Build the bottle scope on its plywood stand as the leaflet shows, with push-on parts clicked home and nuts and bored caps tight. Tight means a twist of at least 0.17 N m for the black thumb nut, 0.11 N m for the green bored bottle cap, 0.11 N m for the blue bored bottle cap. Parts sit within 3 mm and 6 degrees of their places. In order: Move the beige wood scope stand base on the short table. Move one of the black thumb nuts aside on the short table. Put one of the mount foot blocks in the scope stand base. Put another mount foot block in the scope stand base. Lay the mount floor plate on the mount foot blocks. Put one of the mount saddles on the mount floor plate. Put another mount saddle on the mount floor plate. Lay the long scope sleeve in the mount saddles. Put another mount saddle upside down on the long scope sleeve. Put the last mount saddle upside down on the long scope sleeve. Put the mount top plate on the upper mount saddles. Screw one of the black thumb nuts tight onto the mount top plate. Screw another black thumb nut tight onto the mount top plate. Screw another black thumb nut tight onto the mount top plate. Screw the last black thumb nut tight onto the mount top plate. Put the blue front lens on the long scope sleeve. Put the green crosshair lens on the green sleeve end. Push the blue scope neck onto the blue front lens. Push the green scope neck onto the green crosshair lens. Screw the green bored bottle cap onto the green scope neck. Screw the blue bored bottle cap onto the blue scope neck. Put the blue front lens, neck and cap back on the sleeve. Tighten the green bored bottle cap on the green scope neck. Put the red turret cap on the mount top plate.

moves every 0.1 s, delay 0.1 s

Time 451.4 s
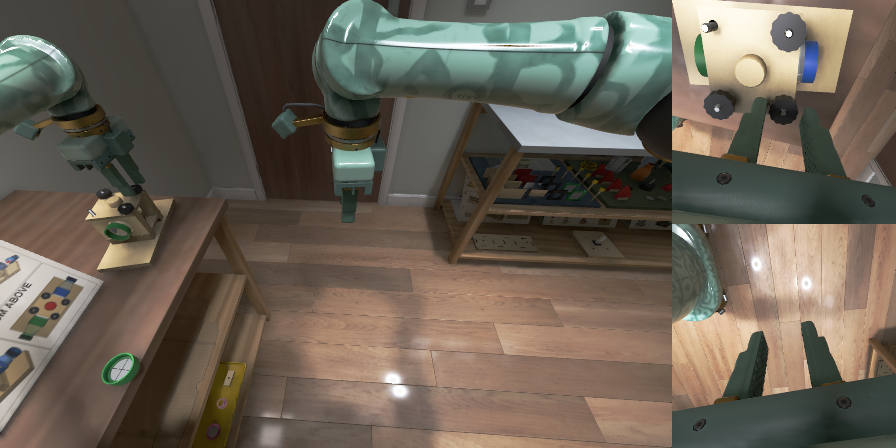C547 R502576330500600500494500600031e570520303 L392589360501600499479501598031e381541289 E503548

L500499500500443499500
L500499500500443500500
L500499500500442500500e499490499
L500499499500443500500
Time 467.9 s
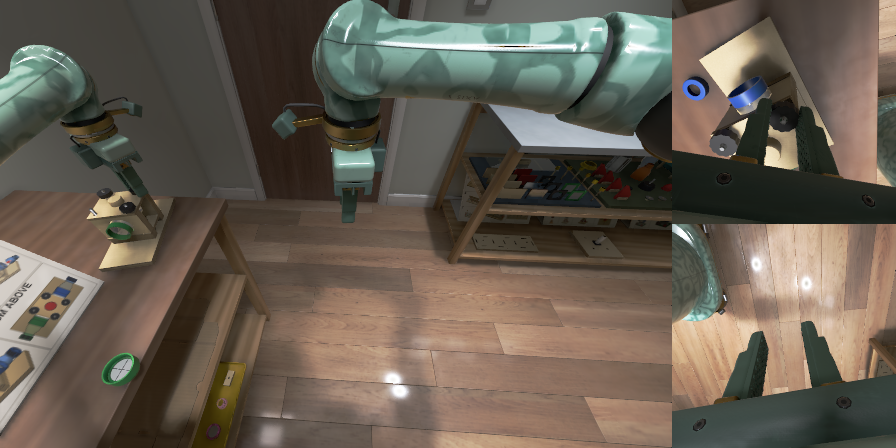C547 R502576330500600500494500600031e570520303 L392592361498600499586501449023e383548290 E503548

hold
hold
L500500499500499500514
L500500499500499500508
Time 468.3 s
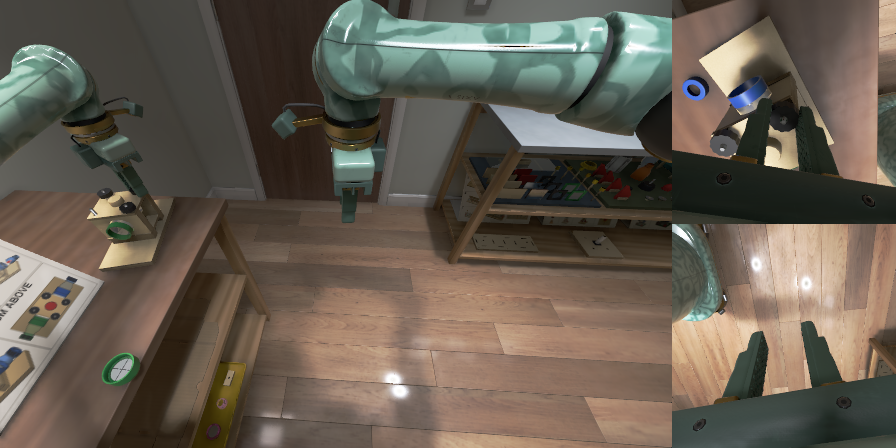C547 R502576330500600501494499600031e570520303 L392592361498600498586501448023e383548291 E503548

hold
L500499499500500500500
L500498499500496500500
L500496499500476500500
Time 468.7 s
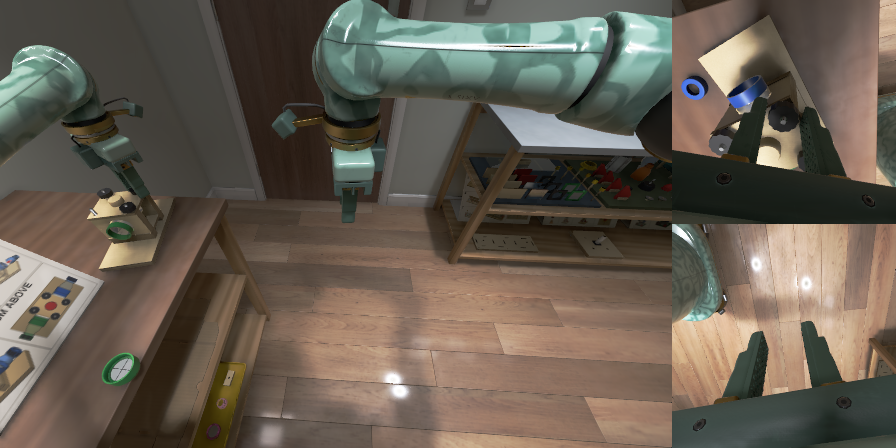C547 R502576330500600501494499600031e570520303 L392592360498600498586501449031e383548291 E503548

L500494499501455500500
L500494499501445500500
L500495499500443500500
L501497500500442500500
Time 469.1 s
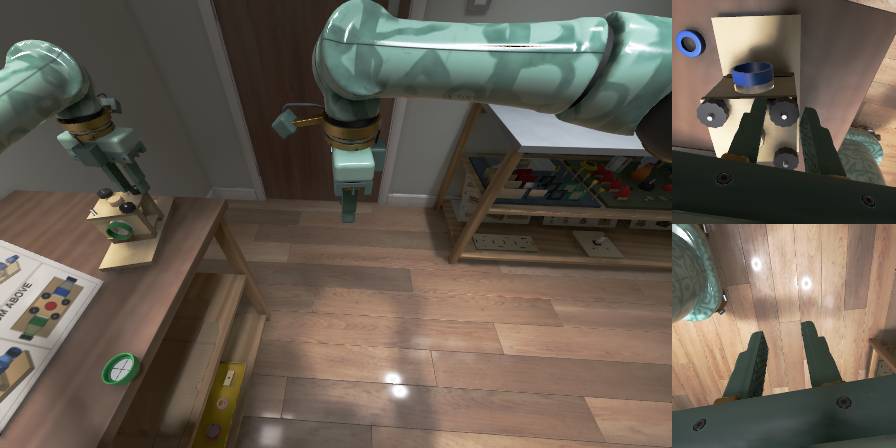C547 R502576330500600501494499600031e570520303 L392590360499600498600501503031e383545290 E503548

L501499500500443500500
L501499500500443500500
L500500499500443500500e497491497
L500500499501442500500
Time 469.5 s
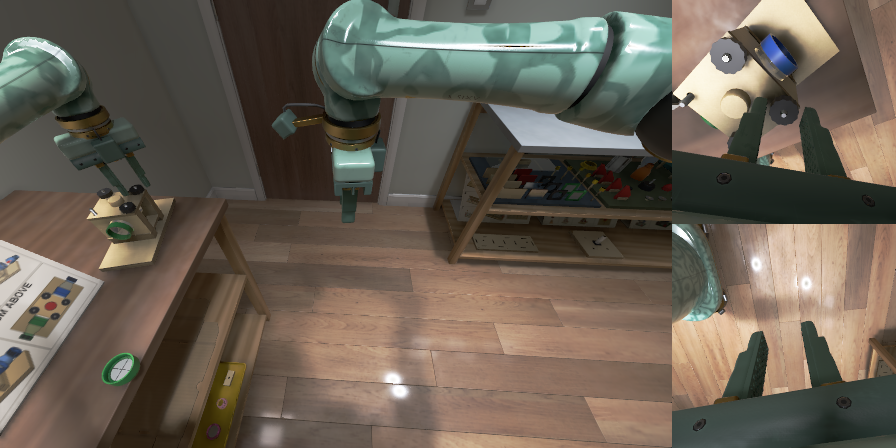C547 R502576330500600501494499600031e570520303 L392590360501600497562502579031e383543290 E503548

L500501500501443500500
L500504500500443500500
L501506500500447499469
L501503499500467499500
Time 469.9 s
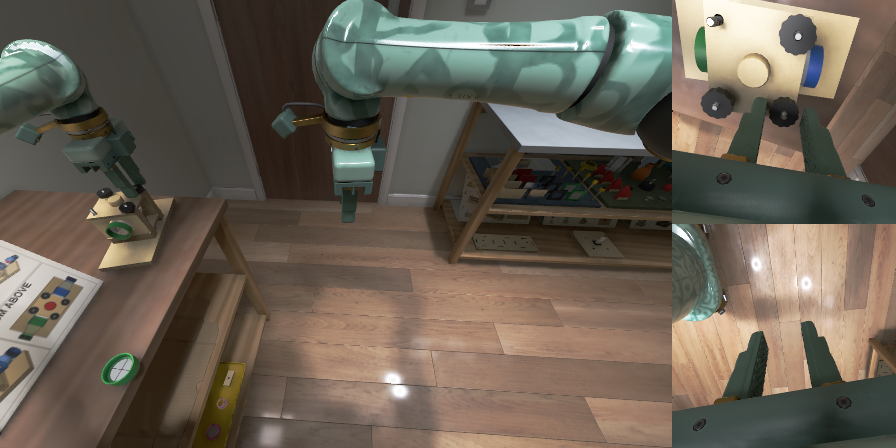C547 R502576330500600501494499600031e570520303 L392591361501600499479501598031e381540289 E503548

L500501499500489500500
hold
L500501499500504500500
L500501499500520500500
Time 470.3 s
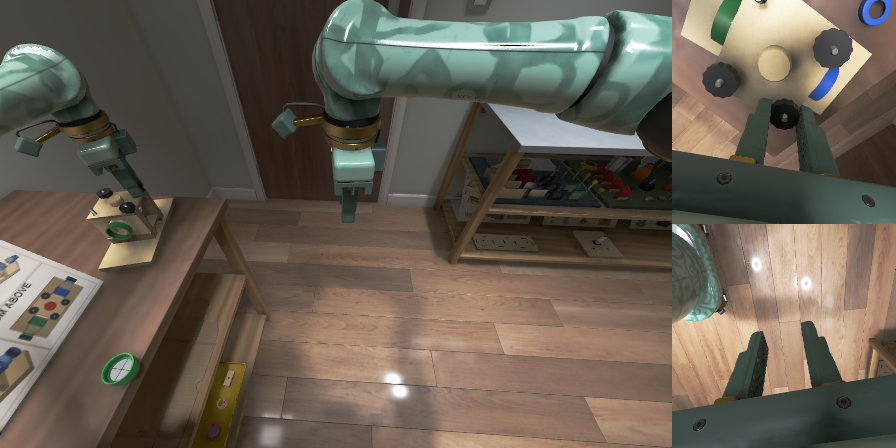C547 R502576330500600501494499600031e570520303 L392592361502600500451501587024e381539289 E503548

L500501499500538500500
L500502499500546500500e502503502
L500502499500548500500
L500502499500548501500
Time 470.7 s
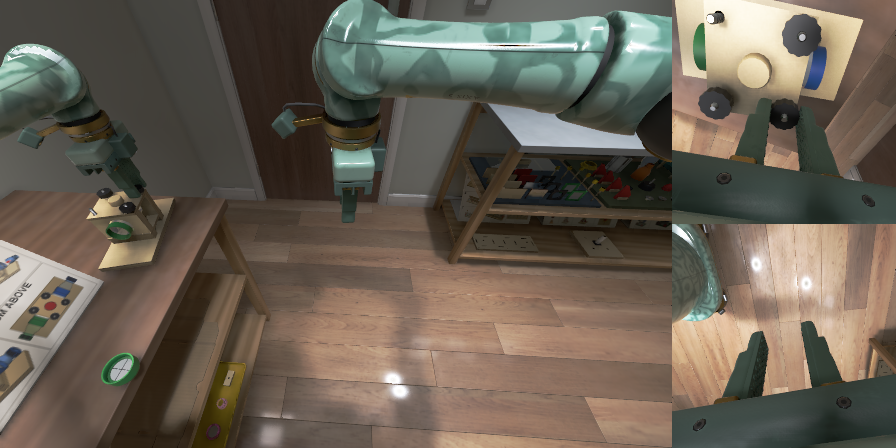C547 R502576330500600501494499600031e570520303 L392592361502600499504501600024e382541290 E503548

L500503500500548501500
L500503500499548500500
L500503500499548500500
L500503500500548500500
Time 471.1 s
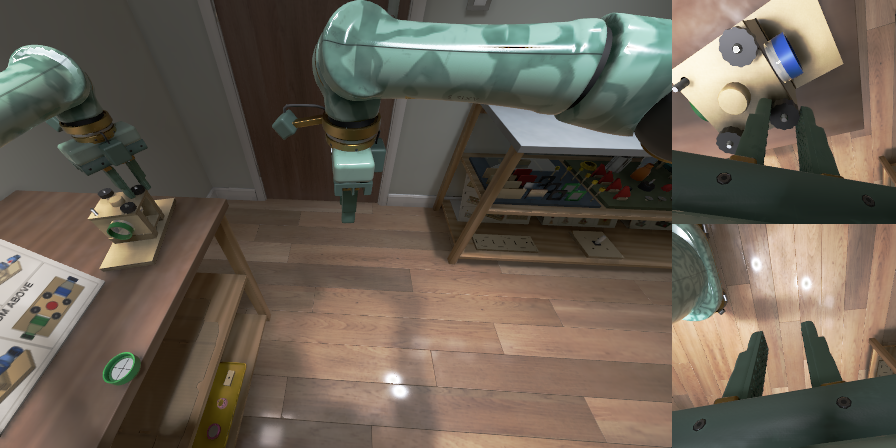C547 R502576330500600501494499600031e570521303 L392592361501600497568501573024e383544291 E503548

L500504500500545500500
L500503500500529500500
L501503500500511500500
hold
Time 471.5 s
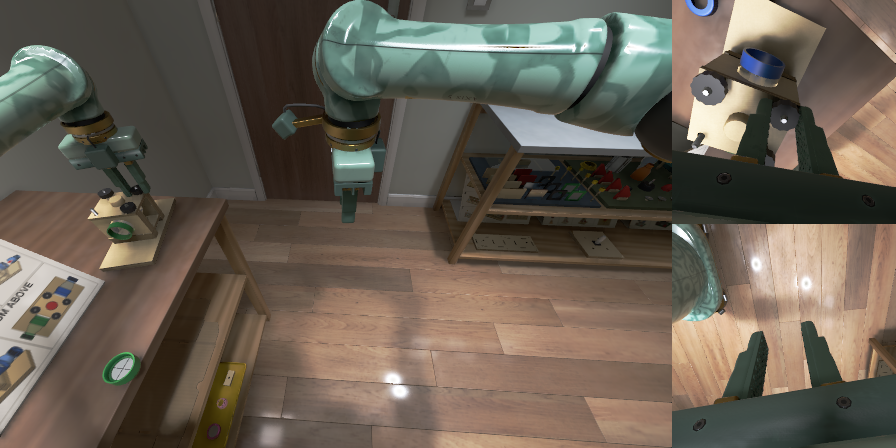C547 R502576330500600501494499600031e570521303 L392592361500600497595501531022e383546291 E503548

hold
L501503500500524500500
L501503500500542500500
L501503500500532500500e500502500
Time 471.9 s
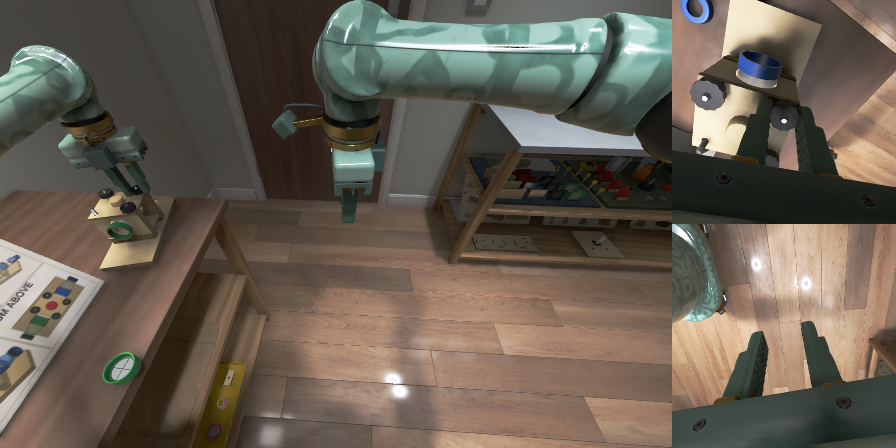C547 R502576330500600501494499600031e570521303 L392592361499600497598501518022e383546291 E503548

hold
hold
hold
L501503500500503500514
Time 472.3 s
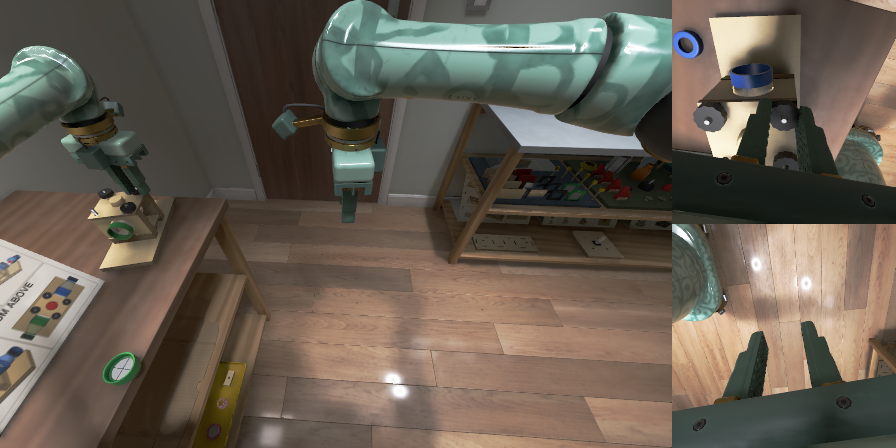C547 R502576330500600501494499600031e570521303 L392592361499600498600501492022e383546291 E503548

L501503500500502500509
L499502500
hold
hold
